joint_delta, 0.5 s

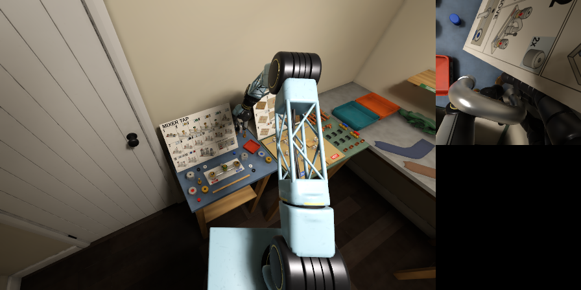R joints 1 56 4 80 19 43 -64, 860 99 79, 4 27 -96, 62 74 24, 25, tips 0 -21 175, 30 -5 173, 0 28 179, -30 -2 175. Torso joints 580. Base. Camera 17 204 906, 64 1 -77, 1 -100 0

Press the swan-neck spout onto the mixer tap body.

R502490500503498508501485t500515494i500500500m500480494r500499500 B500500500
